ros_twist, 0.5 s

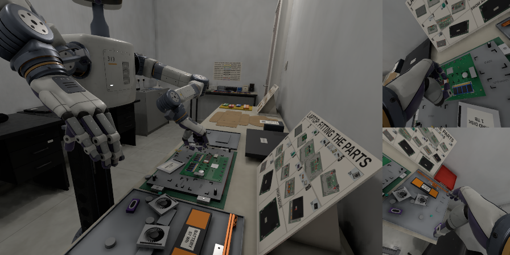R 413 -428 230, 0 0 -100, 100 0 0, 96, tips 15 -12 123, 21 106 124, 4 106 125, -13 107 122, -28 104 102. L 489 -21 71, 3 3 -100, -96 -29 -3, 2, tips 18 -34 106, 19 -60 107, 6 -43 74, -10 -41 66, -21 -39 60. Base. Camera 693 -665 380, -32 90 -30, 94 34 3

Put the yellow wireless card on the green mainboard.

right_twist: {linear: {x: 0.000, y: 0.000, z: 0.000}, angular: {x: 0.00, y: 0.00, z: 0.00}}
right_gripper: {position: 0.096}
right_thumb: {thumb_x: 0.000, thumb_y: 0.000, thumb_z: 0.000}
right_index: {index_x: 0.000, index_y: 0.000, index_z: 0.000}
right_middle: {middle_x: 0.000, middle_y: 0.000, middle_z: 0.000}
right_ring: {ring_x: 0.000, ring_y: 0.000, ring_z: 0.000}
right_little: {little_x: 0.000, little_y: 0.000, little_z: 0.000}
left_twist: {linear: {x: -0.092, y: 0.084, z: -0.028}, angular: {x: 0.07, y: 0.07, z: 0.65}}
left_gripper: {position: 0.009}
left_thumb: {thumb_x: 0.000, thumb_y: 0.009, thumb_z: 0.000}
left_index: {index_x: -0.001, index_y: -0.009, index_z: 0.000}
left_middle: {middle_x: 0.000, middle_y: 0.000, middle_z: 0.000}
left_ring: {ring_x: 0.000, ring_y: 0.000, ring_z: 0.000}
left_little: {little_x: 0.000, little_y: 0.000, little_z: 0.000}
cmd_vel: {linear: {x: 0.000, y: 0.000}, angular: {z: 0.000}}
